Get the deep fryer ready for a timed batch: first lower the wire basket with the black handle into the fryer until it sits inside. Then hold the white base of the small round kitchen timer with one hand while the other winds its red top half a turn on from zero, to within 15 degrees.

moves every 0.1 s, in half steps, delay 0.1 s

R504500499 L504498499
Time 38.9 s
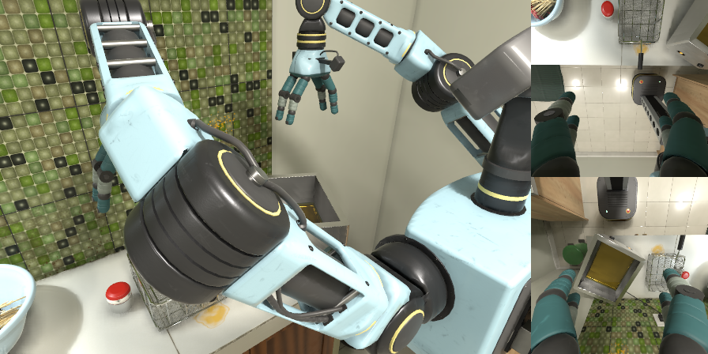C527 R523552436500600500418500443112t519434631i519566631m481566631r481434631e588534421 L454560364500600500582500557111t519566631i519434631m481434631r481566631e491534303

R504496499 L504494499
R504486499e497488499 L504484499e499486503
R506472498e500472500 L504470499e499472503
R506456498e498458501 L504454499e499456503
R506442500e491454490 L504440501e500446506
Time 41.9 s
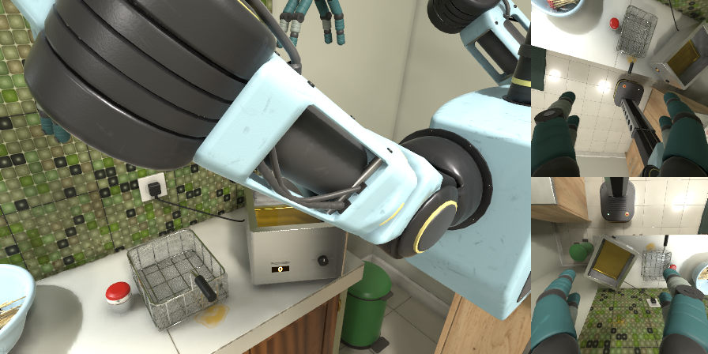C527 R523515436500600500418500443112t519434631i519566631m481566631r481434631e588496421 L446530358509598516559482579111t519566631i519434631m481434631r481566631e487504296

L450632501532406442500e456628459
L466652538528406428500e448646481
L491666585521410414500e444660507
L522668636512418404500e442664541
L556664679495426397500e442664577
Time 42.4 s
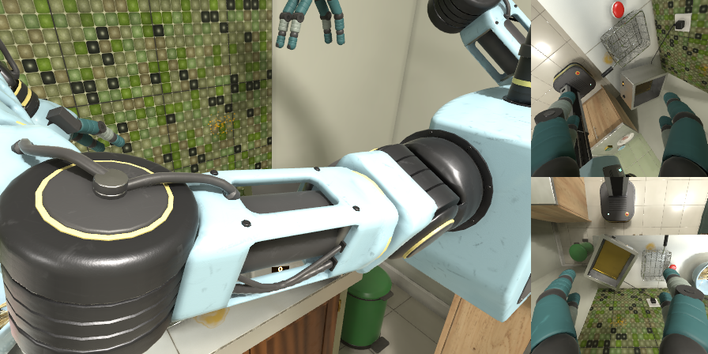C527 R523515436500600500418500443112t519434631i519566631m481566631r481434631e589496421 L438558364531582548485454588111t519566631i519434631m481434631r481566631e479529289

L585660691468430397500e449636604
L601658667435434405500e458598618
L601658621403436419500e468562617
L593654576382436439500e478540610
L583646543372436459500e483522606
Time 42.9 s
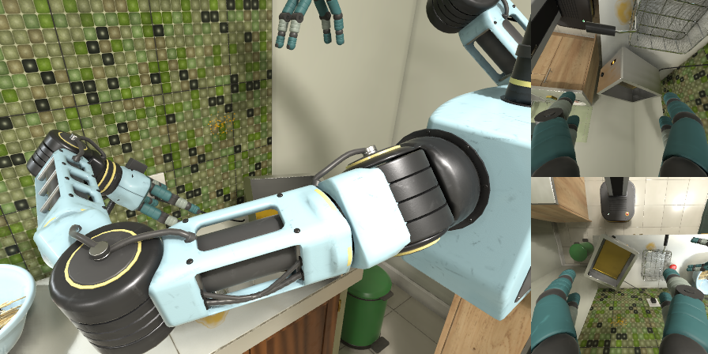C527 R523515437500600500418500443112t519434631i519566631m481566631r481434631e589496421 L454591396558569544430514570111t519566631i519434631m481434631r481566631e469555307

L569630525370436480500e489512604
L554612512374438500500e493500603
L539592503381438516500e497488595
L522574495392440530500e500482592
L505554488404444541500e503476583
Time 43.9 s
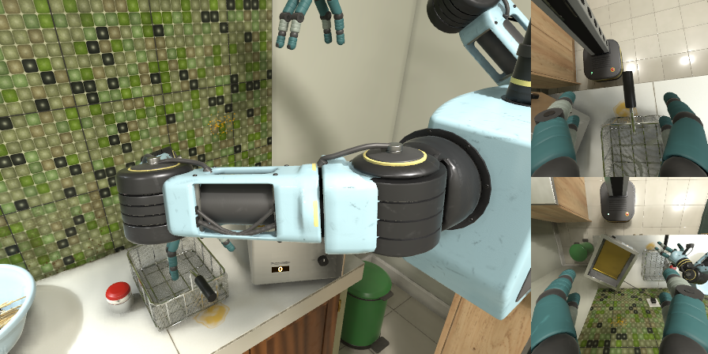C527 R523515436500600500418500443112t519434631i519566631m481566631r481434631e589496421 L463623396533590470415515450111t519566631i519434631m481434631r481566631e467552341

L489498493483486520500
hold
hold
hold
hold
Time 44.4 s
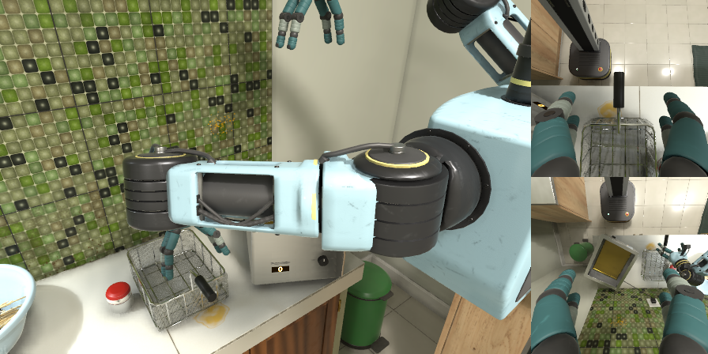C527 R523515436500600500418500443112t519434631i519566631m481566631r481434631e589496421 L460623395525590464418500443111t519566631i519434631m481434631r481566631e468550345

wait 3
L506496500
hold
L506496498
L506498498
hold
hold
L508512493t500490500i500510500m500510500r500490500
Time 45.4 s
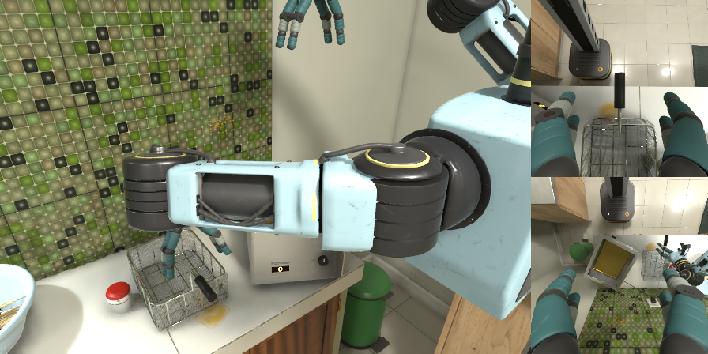C527 R523515436500600500418500443112t519434631i519566631m481566631r481434631e589496421 L461623395525590464418500443111t519566631i519434631m481434631r481566631e468550344

L512528486t500488500i500512500m500512500r500488500
L518548478t500489500i500511500m500511500r500489500
L521560473t500489500i500511500m500511500r500489500
L521560473t500489500i500511500m500511500r500489500
L518552478t500489500i500511500m500511500r500489500
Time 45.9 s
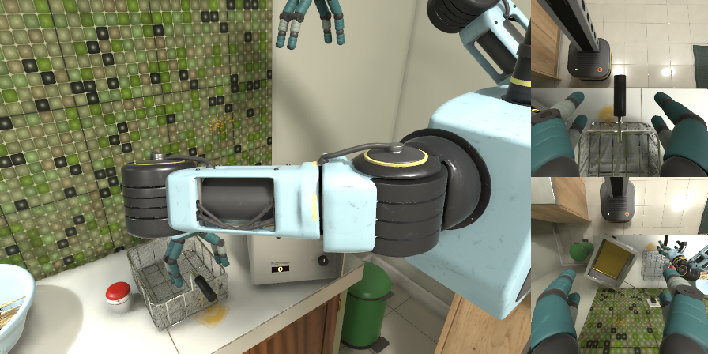C527 R523515436500600500418500443112t519434631i519566631m481566631r481434631e589496421 L463630392525590464418500443089t519552631i519447631m481447631r481553631e468553343

L512532486t500489500i500511500m500511500r500489500
L508516491t500489500i500511500m500511500r500489500
Lt500489500i500511500m500511500r500489500
Lt500495500i500510500m500510500r500490500
Lt500496500i500505500m500505500r500495500
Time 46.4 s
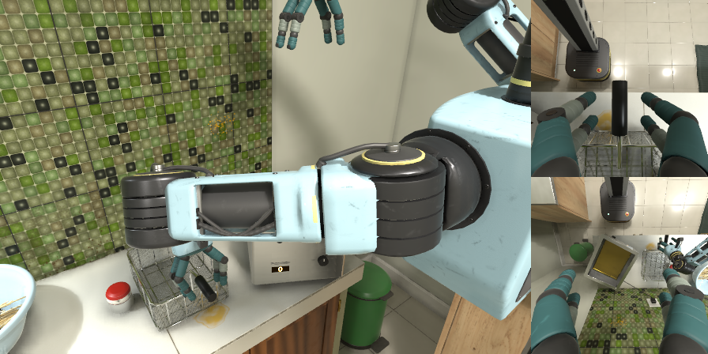C527 R523515436500600500418500443112t519434631i519566631m481566631r481434631e589496421 L465637389525590464418500443055t519534631i519463632m481463632r481537632e468555341

Li500502499m500502499r500498499
Lt500491498i500511498m500511498r500489498
Lt500494500i500505500m500505500r500494500
Lt500495500i500505500m500505500r500495500
Lt500496501i500504501m500504501r500496501
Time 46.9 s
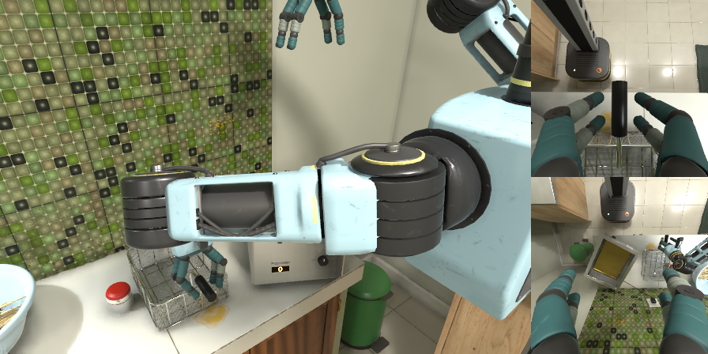C527 R523515436500600500418500443112t519434631i519566631m481566631r481434631e589496421 L465637389525590464418500443039t519527631i519472631m481472631r481528631e468555341

Lt500495500i500505500m500505500r500495500
Lt500495500i500505500m500505500r500495500
Lt500494500i500505500m500505500r500495500
Lt500495500i500505500m500505500r500495500
Lt500495500i500505500m500505500r500495500
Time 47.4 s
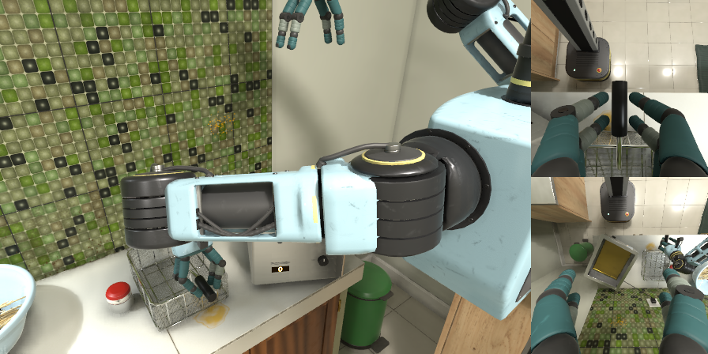C527 R523515436500600500418500443112t519434631i519566631m481566631r481434631e589496421 L465637389525590464418500443024t519519631i519479631m481479631r481521631e468555341

Lt500499500i500505500m500505500r500495500
Li500505500m500505500r500495500
Li500500499m500505500r500495500
Lt500498499i500502499m500502499r500499499
Lt500488496i500516494m500514494r500486494
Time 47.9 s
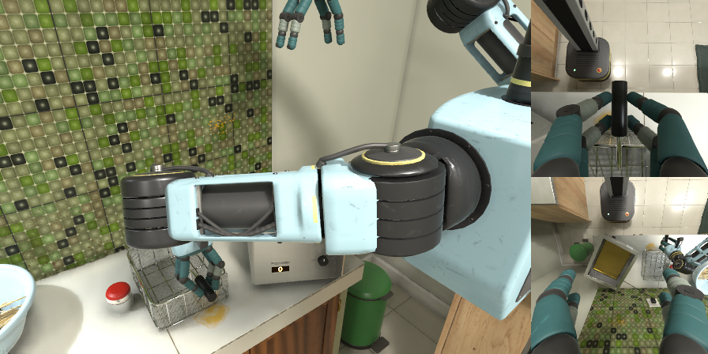C527 R523515436500600500418500443112t519434631i519566631m481566631r481434631e589496421 L465637389525590464418500443018t519517632i519483631m481485632r481515632e468555341

Lt500480491i500528486m500526486r500474486
Lt500476488i500535480m500532480r500467480
Lr500469481
Lt500478489m500531481
Li500533481
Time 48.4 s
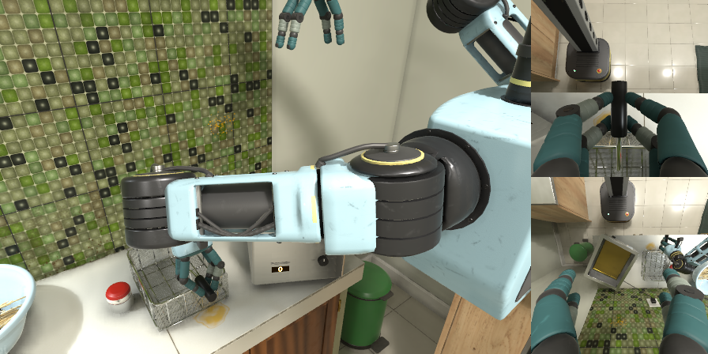C527 R523515436500600500418500443112t519434631i519566631m481566631r481434631e589496421 L465637389526589463418500443013t519514630i519485631m481487630r481512630e468555341

hold
hold
L503494501
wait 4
R514510506 L502486499
R525520513 L502476499
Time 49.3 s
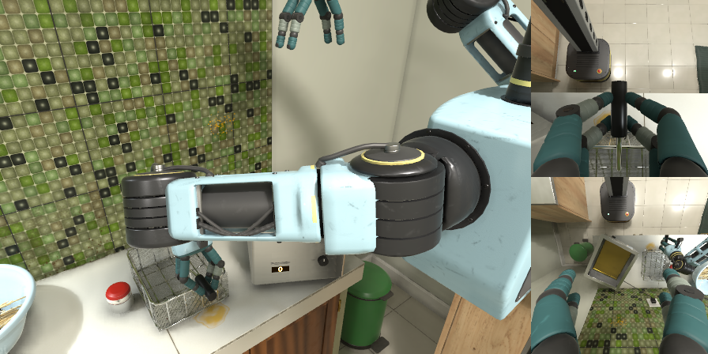C527 R523515436500600500418500443112t519434631i519566631m481566631r481434631e589496421 L465637389526589463418500443013t519514630i519485631m481487630r481512630e468555342

R541534523 L504458499
R556546531 L504444501
R572560542 L504428501
R583572549e601494567 L504414501
R589582556e602504564 L502402499
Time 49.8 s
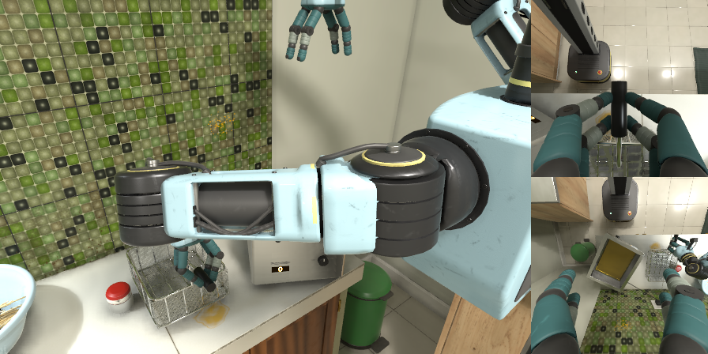C527 R530522441500600500418500443112t519434631i519566631m481566631r481434631e602493430 L465629389526589463418500443013t519514630i519484631m481487631r481512631e467552340

R591586557e600512559 L502394499
R594588558e597522553 L502388499
R594588558e593528548 L502386499
R594590558e589532543 L503384501
R595590560e585536538 L504384501
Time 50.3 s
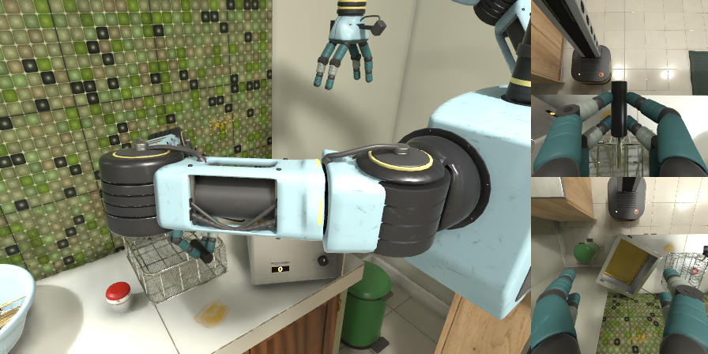C527 R545537452500600500418500443112t519434631i519566631m481566631r481434631e623495442 L465611389526589463418500443013t519514630i519484631m481487631r481512631e466545336

R594588558 L504388499t499479490m500532480
R591584557 L504396499e503458495
R581576552 L502408499e505452496
R571566545e557552528 L502422499e506452500
R555552535 L502438499e506460500
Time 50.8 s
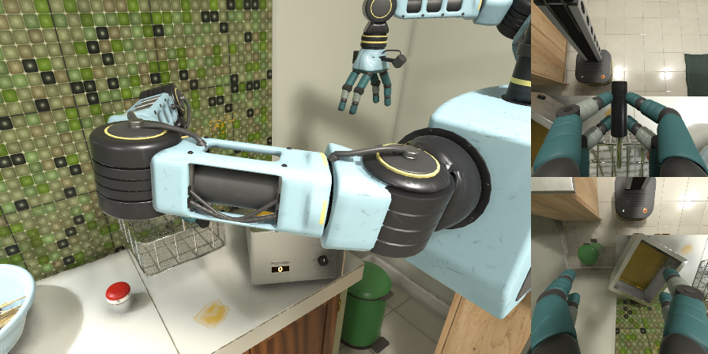C527 R563555464500600500418500443112t519434631i519566631m481566631r481434631e640503449 L465589389526589463418500443013t519514630i519484631m481487631r481512631e466537334

R541540525 L502454499e505470503
R526524515 L502470499e504480499
Le503486497
hold
L501496497506500505500
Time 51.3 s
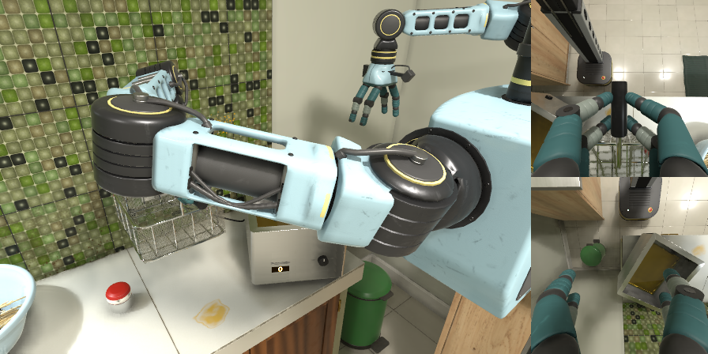C527 R572565471500600500418500443112t519434631i519566631m481566631r481434631e647509452 L465579390526589462418500443013t519514630i519485631m481487631r481512631e467531335

hold
hold
L504496499508500504500
hold
hold
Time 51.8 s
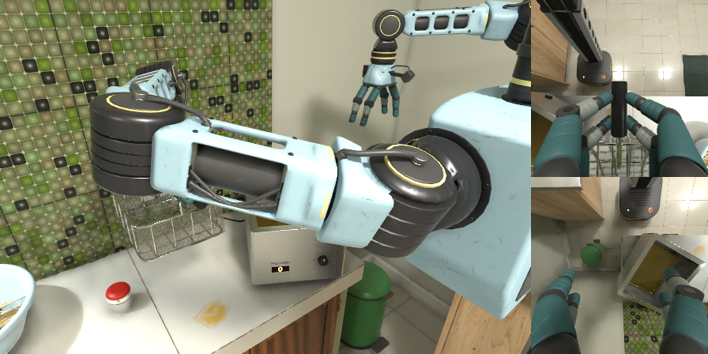C527 R572565471500600500418500443112t519434631i519566631m481566631r481434631e647509452 L465579389526589463418500443013t519514630i519485631m481487631r481512631e467531334

L502496499506500505500
hold
hold
hold
hold
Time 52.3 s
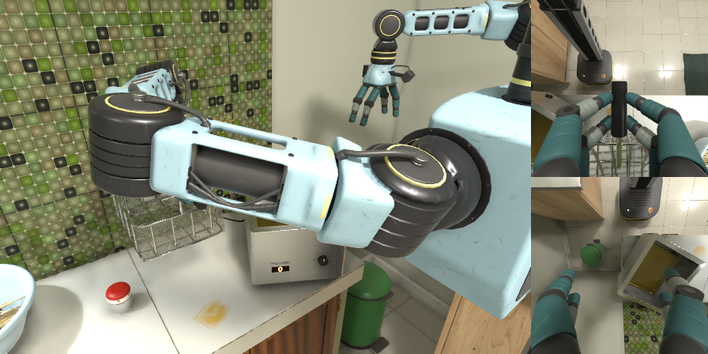C527 R572565471500600500418500443112t519434631i519566631m481566631r481434631e647509452 L465579389525590464418500443013t518514630i519485631m481487631r481512631e467531334

R507498496 L501498497t500480491m500532479r500469480
hold
hold
hold
hold
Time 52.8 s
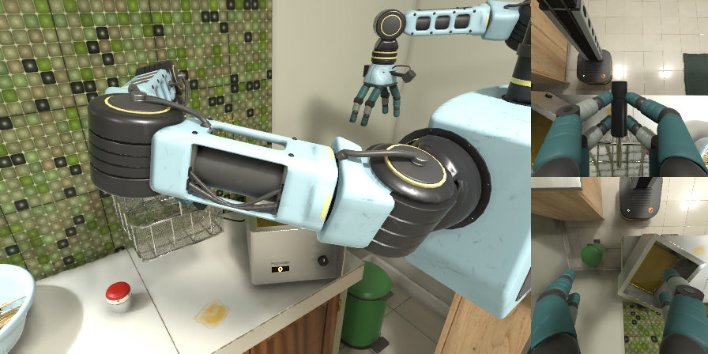C527 R573565471500600500418500443112t519434631i519566631m481566631r481434631e647509451 L465579389525590464418500443013t519514630i519485630m481487631r481512631e467531334

L513496502506502505500
L523496507506504505500
L537496511508508504500e503484510
L549496516510510505500e504482511
L561496521510512505500e505484515
L572496528510516505500e506486525
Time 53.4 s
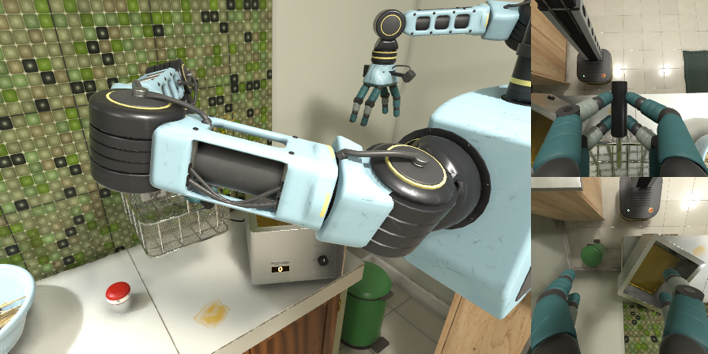C527 R573565471500600500418500443112t519434631i519566631m481566631r481434631e647509451 L468579391524590464416500445013t519514630i519485630m481487631r481512631e467529334

L582496535508518504500
L591496543507520502500
L602498552505524503500
L610498558505526503500
L618498561505528503500
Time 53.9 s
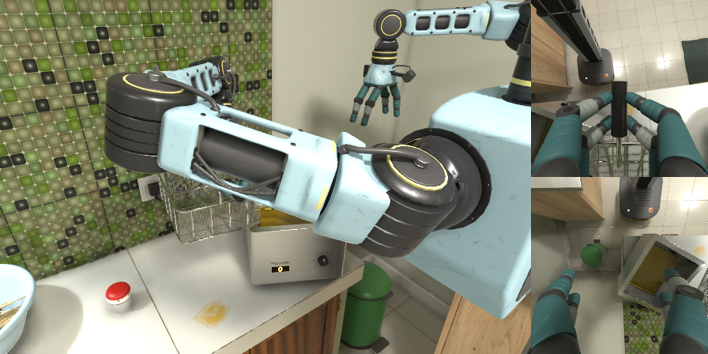C527 R573565471500600500418500443112t519434631i519566631m481566631r481434631e647509451 L485579399517592464410500457013t519514630i519485630m481487631r481512631e469527342

L618496563506528500500
L613496559506526500500
L605496555506524500500
L595496548506520500500
L583496543506518500500
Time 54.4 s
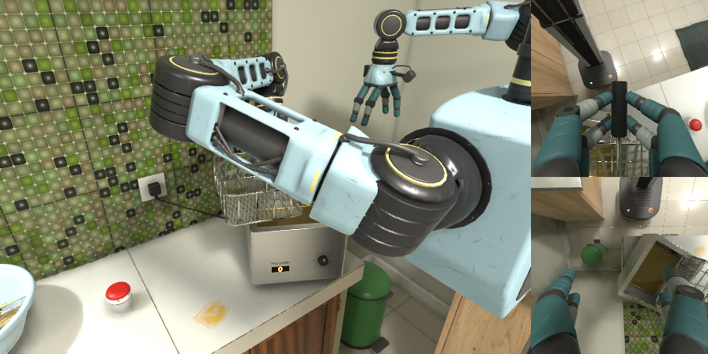C527 R573565471500600500418500443112t519434631i519566631m481566631r481434631e647509451 L505580410511591461404500473013t519514630i519485630m481487631r481512631e477525360

L570496537506516500500
L560498529506514500500
L547498523506512500500
L536496516e525496528
L523496507e519492519
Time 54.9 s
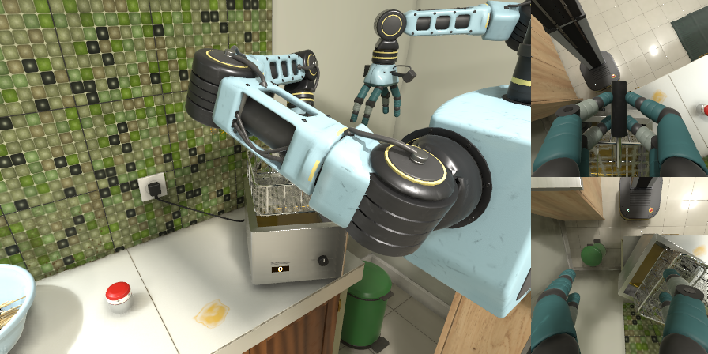C527 R573565471500600500418500443112t519434631i519566631m481566631r481434631e647509451 L521580419506591460401500486013t519514630i519485630m481487631r481512631e485525371

L511496503507502502500
hold
L499498498506500500500
Li501533482m500533478r500468479
hold
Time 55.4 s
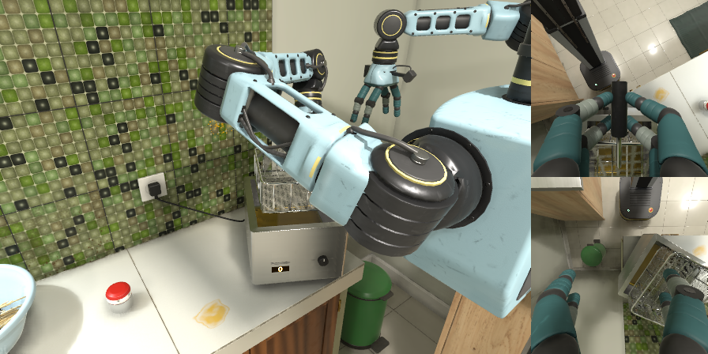C527 R573565471500600500418500443112t519434631i519566631m481566631r481434631e647509451 L524579420504592460401500488013t519514630i519485630m481487631r481512631e487524373

L499504496506500498500
L497516499505500496500
L497534499503500495500
L496554499
L497568499
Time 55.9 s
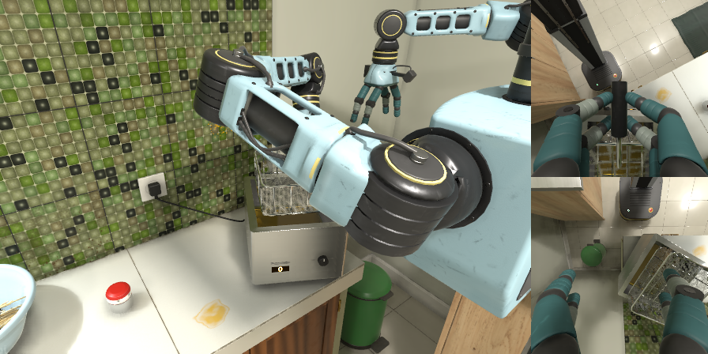C527 R573565471500600500418500443112t519434631i519566631m481566631r481434631e647509451 L524582420507591460401502488013t519514630i519485630m481487631r481512631e487526373

L499576498
L501578496
L501578496
L501580496
L499580496t499481492r501468479
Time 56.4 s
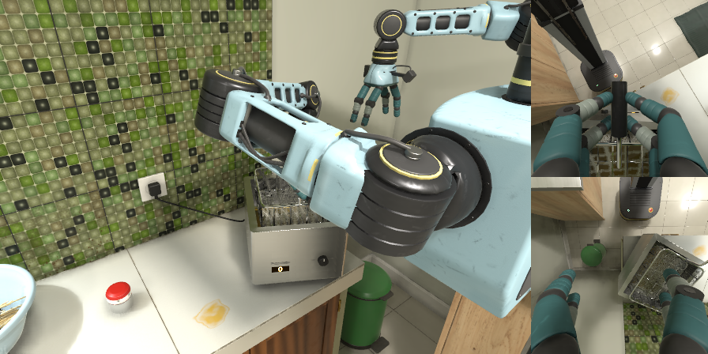C527 R573565471500600500418500443112t519434631i519566631m481566631r481434631e647509451 L524596421508591459401503488013t519514630i519485630m481487631r481512631e486533375

L499578498
L499576498
L501568497
L501556497
L499546498
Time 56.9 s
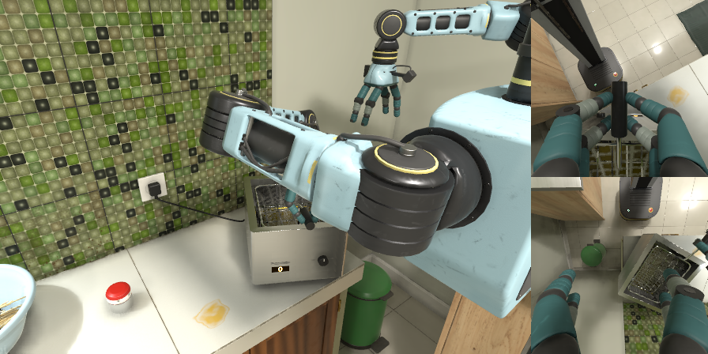C527 R573565471500600500418500443112t519434631i519566631m481566631r481434631e647509451 L524614420508591458401503488013t518515630i519485630m481487631r481512631e487541377

L499538496
L499528498
L501516497
hold
hold
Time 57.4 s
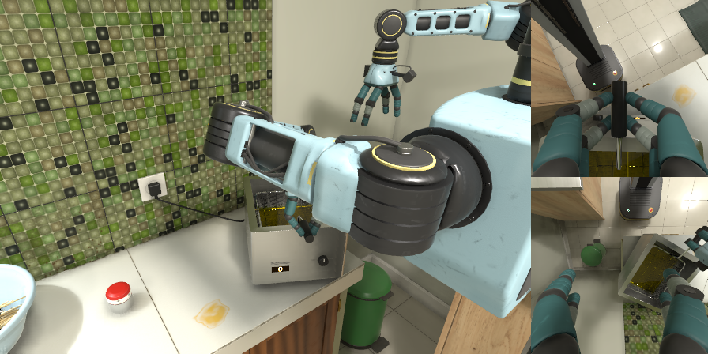C527 R573565471500600500418500443112t519434631i519566631m481566631r481434631e647509451 L524622420507591459401503488013t518515630i519485630m481488631r481512631e488545378

hold
L499500498
L499498498
hold
hold
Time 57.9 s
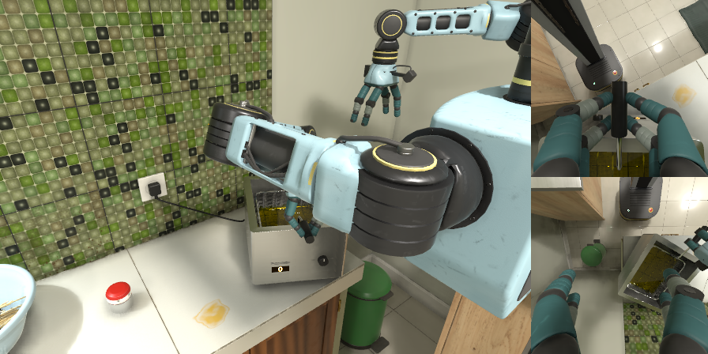C527 R573565471500600500418500443112t519434631i519566631m481566631r481434631e647509452 L524622420507591459401502488013t518515630i519485630m481488631r481512631e488545378

hold
L499500498500500500500t500484494i501528486m500529482r500472483
Lt500493498i500512495m500513494r500487494
Lt500501500i500499500m500499500r500501500
Lt500503500i500497500m500497500r500503500
L501500496t500505500i500496500m500496500r500505500
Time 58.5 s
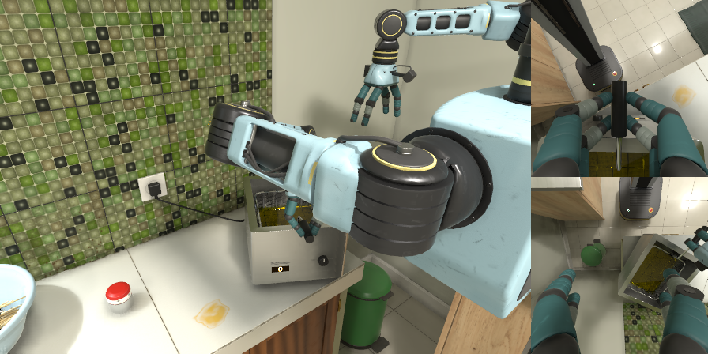C527 R573565471500600500418500443112t519434631i519566631m481566631r481434631e647509452 L524622421507591458401502488016t519515631i519483631m481486631r481513631e489545378

Lt500514500i500486500m500484500r500517500
Lt500528500i500473500m500472500r500528500
Lt500526500i500474500m500471500r500528500
Li500482500
Lt500506500
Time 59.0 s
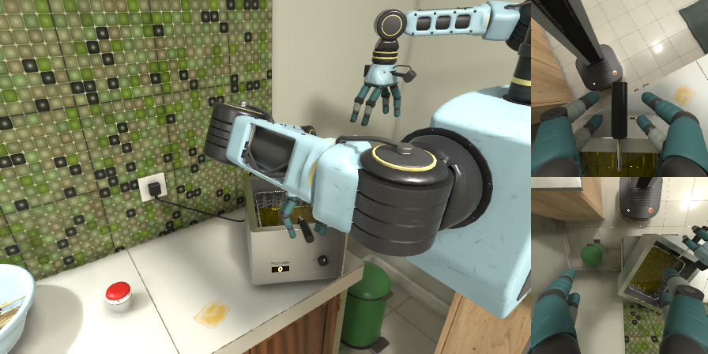C527 R573565471500600500418500443112t519434631i519566631m481566631r481434631e647509452 L524622420507591459401502488064t519541631i519461631m481463632r481537632e488545378

Li500497500m500496500
Lm500499500
hold
L499484496
L499464496
L500430492506500500500
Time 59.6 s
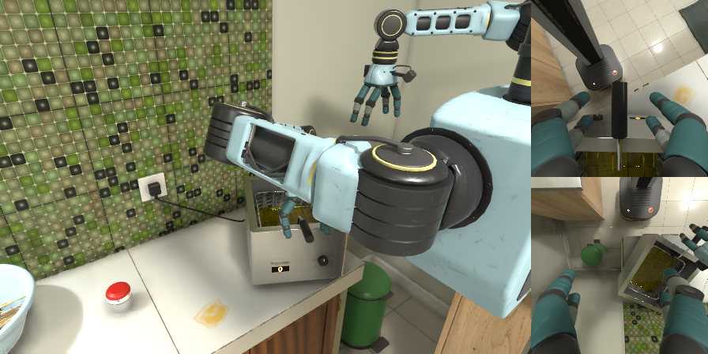C527 R573565471500600500418500443112t519434631i519566631m481566631r481434631e647509452 L524621420507591459401502488078t519547631i519453631m481453631r481546631e488545378

L501402483515500502500
L496378474526500502500
L487370466533498504500
L452390469533492506500
L414424475530484509500
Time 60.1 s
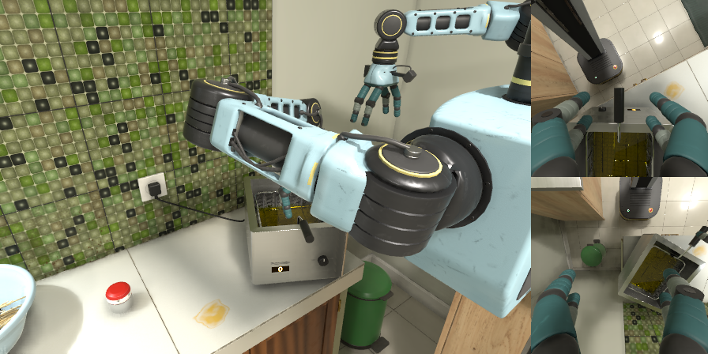C527 R573565471500600500418500443112t519434631i519566631m481566631r481434631e647509452 L523603418506595471401502488078t519547631i519453631m481453631r481546631e481533370

L381464483524476511500
L362490489518472511500
L357506493516470512500
L355512493514470512500
L355512493516470512500
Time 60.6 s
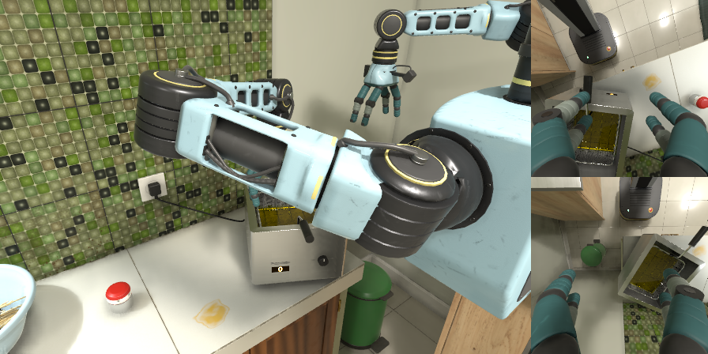C527 R573565471500600500418500443112t519434631i519566631m481566631r481434631e647509452 L501594415502599489404499473078t519547631i519453631m481453631r481546631e471529351

L355512493517470514500
L355514491517472514500e486508450
L355514493515472514500
L353514494515470514500
L353514494517470514500
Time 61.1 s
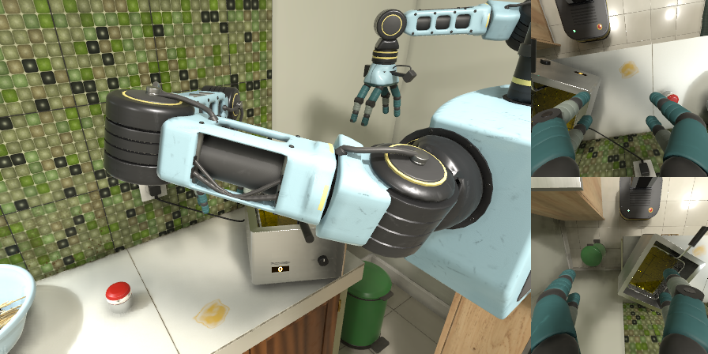C527 R573565471500600500418500443112t519434631i519566631m481566631r481434631e647509452 L472597415496600500411496454078t519547631i519453631m481453631r481546631e468531339

L353514494517470514500
L353514494517470514500
L355514493517470514500
L356514495517470514500
L356514495517470514500
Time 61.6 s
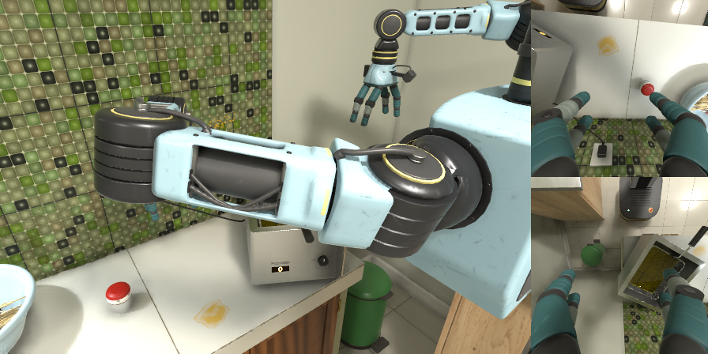C527 R573565471500600500418500443112t519434631i519566631m481566631r481434631e647509452 L445600414489599508422496438078t519547631i519453631m481453631r481546631e466534335

L356514495517472515500
L358514494517472515500
L364512495515472514500
L383510495514476512500
L408508495512480511500
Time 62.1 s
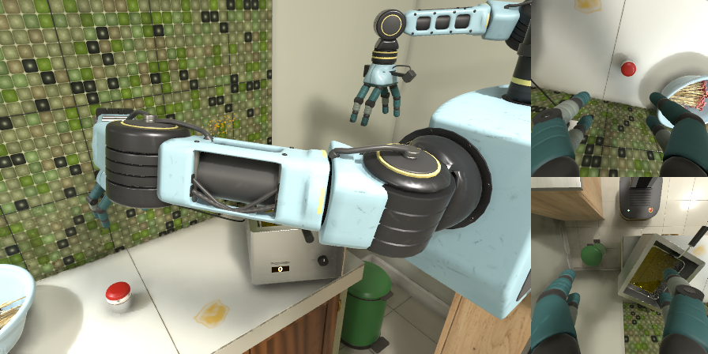C527 R573565471500600500418500443112t519434631i519566631m481566631r481434631e647509452 L413603414478596516437499422078t519547631i519453631m481453631r481546631e467539341

L442504497
hold
hold
hold
hold
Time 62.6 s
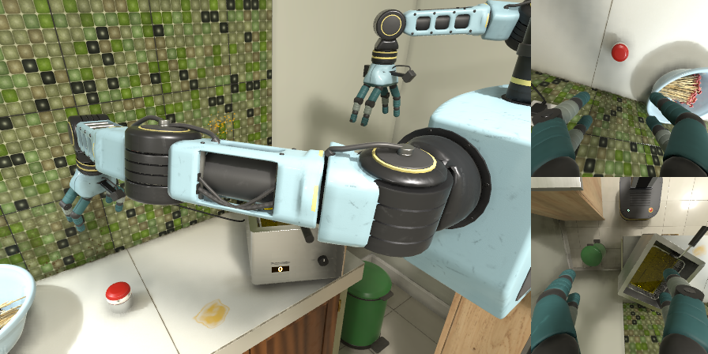C527 R573565471500600500418500443112t519434631i519566631m481566631r481434631e647509451 L401604414473594519444501417078t519547631i519453631m481453631r481546631e468543347

hold
R504502499 L503500497
R504508499e498510501 L503508497e502506508
R504520499e498522501 L503520497e502518508
R501534497e496536501 L504532499e502534508
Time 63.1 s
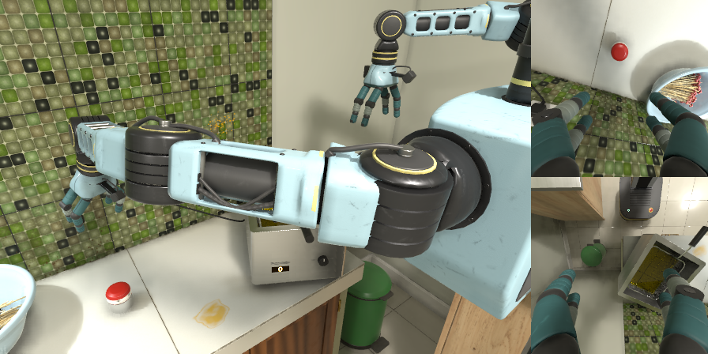C527 R573565471500600500418500443112t519434631i519566631m481566631r481434631e647510452 L401605414472594519444500417078t519547631i519453631m481453631r481546631e468543347

R502548499e496548501 L504546499e502550508
R502560499e497556503 L502558499e502560508
R502566499e499560503 L502566499e502564508
R501562497e499560503 L503562497e502562508
R503558497e498558501 L503558497e502560506
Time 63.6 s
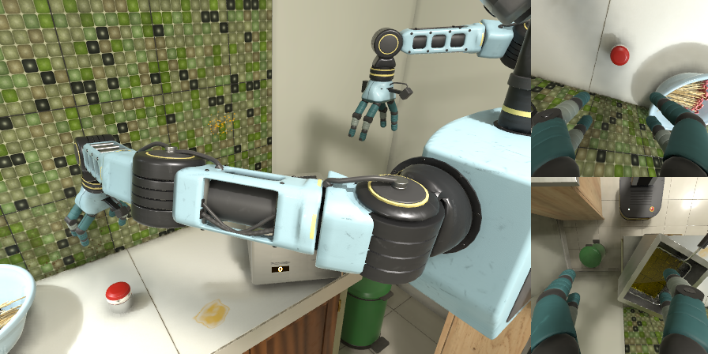C527 R573576471500600500418500443112t519434631i519566631m481566631r481434631e647519452 L401616414472594519444500417078t519547631i519453631m481453631r481546631e468552348

R503556497e498558501 L503554497e501560504
R504556499e498558501 L503554497e502560506
R502558499e496558501 L503556497e502560506
R502558499e496558501 L504556499e502560506
R502558499e496558501 L504556499e502560506
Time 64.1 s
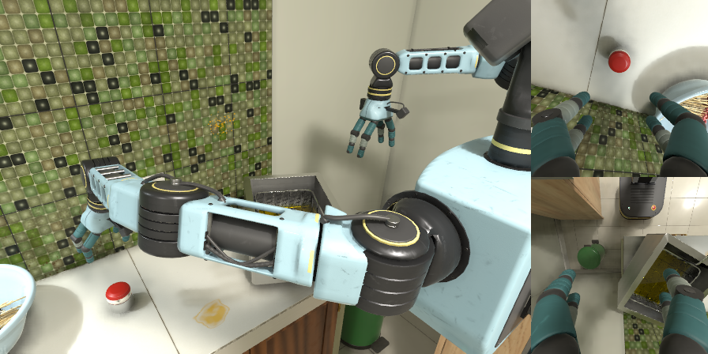C527 R573588471500600500418500443112t519434631i519566631m481566631r481434631e648530452 L401627414472594519444500417078t519547631i519453631m481453631r481546631e468563348

R501556497e498558501 L504554499e502560506
R503556497e498558501 L503556497e502560506
R503556497e498558501 L503556497e502560506
R502556499e498558501 L503556497e502560506
R502556499e496558501 L504556499e502560506
